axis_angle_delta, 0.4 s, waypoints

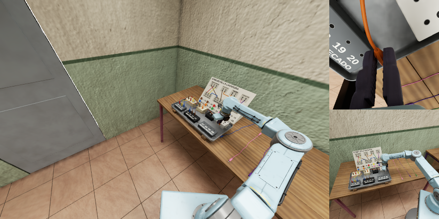R 633 -199 123, 8 0 -100, 27 -96 2, 9. Base. Camera 25 190 740, 76 5 -65, 6 -100 0

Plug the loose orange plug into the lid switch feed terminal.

position: 1.8 1.5 1.9; rotation: 0.21 -0.86 -0.47 16.7; gripper: 0.0
base: 0.0 0.0 0.0
